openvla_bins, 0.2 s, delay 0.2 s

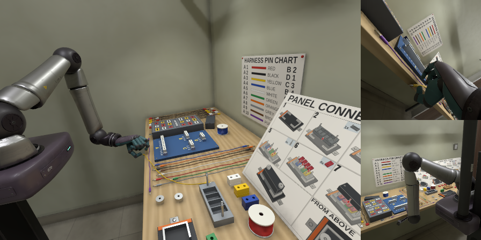R -168 157 784, 66 74 -8, 73 -67 -12, 12, tips 17 28 107, 17 66 108, 6 44 74, -10 40 66, -21 39 60. Base. Camera 405, -12 -93 -35

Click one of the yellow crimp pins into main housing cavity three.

131 129 129 128 128 128 32 128 128 128 128 127 128 128 128 128 128 128 128 128 128 128 128 128 128
